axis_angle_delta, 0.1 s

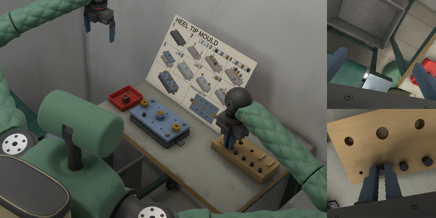R 595 -231 50, 0 0 -100, -24 -97 0, 12. L 719 438 183, 1 0 -100, 0 -100 0, 110. Camera -594 -631 1283, 65 37 -66, 54 -84 6

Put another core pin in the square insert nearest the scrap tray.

right position: 0.0 0.0 0.1; rotation: 0.77 -0.61 0.17 0.1; gripper: 0.0
left position: 0.0 0.0 0.0
